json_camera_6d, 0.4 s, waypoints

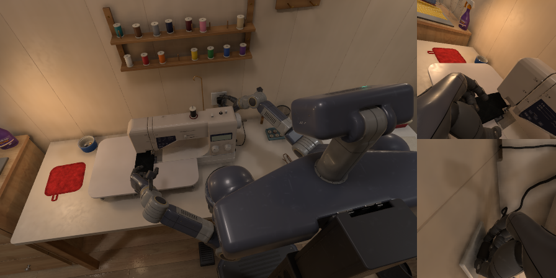R 71 -208 1235, -80 -45 41, 4 63 78, 13, tips 16 25 124, 16 71 124, 5 35 103, -9 67 119, -22 42 51. L -246 122 945, 17 -38 91, 98 11 -14, 32, tips 16 -14 125, 15 -79 126, 7 -44 74, -10 -41 66, -22 -39 59. Base. Camera 1749, -4 -64 -77
{"right": {"position": [0.071, -0.208, 1.235], "rotation": [0.603, -0.635, 0.482, 0.041, 0.628, 0.777], "gripper": 0.013, "thumb": [0.016, 0.025, 0.124], "index": [0.016, 0.071, 0.124], "middle": [0.005, 0.035, 0.103], "ring": [-0.009, 0.067, 0.119], "little": [-0.022, 0.042, 0.051]}, "left": {"position": [-0.246, 0.122, 0.945], "rotation": [0.044, -0.920, -0.390, 0.984, 0.108, -0.143], "gripper": 0.032, "thumb": [0.016, -0.014, 0.125], "index": [0.015, -0.079, 0.126], "middle": [0.007, -0.044, 0.074], "ring": [-0.010, -0.041, 0.066], "little": [-0.022, -0.039, 0.059]}, "base": [0.000, 0.000, 0.000]}

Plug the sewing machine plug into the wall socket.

{"right": {"position": [0.071, -0.210, 1.241], "rotation": [0.603, -0.636, 0.481, 0.042, 0.628, 0.777], "gripper": 0.000, "thumb": [0.017, 0.043, 0.119], "index": [0.016, 0.063, 0.122], "middle": [0.006, 0.037, 0.103], "ring": [-0.010, 0.064, 0.119], "little": [-0.022, 0.041, 0.051]}, "left": {"position": [-0.246, 0.120, 0.950], "rotation": [0.043, -0.921, -0.387, 0.984, 0.107, -0.145], "gripper": 0.032, "thumb": [0.016, -0.015, 0.125], "index": [0.015, -0.080, 0.126], "middle": [0.007, -0.044, 0.074], "ring": [-0.010, -0.041, 0.066], "little": [-0.021, -0.039, 0.059]}, "base": [0.001, 0.000, -0.001]}
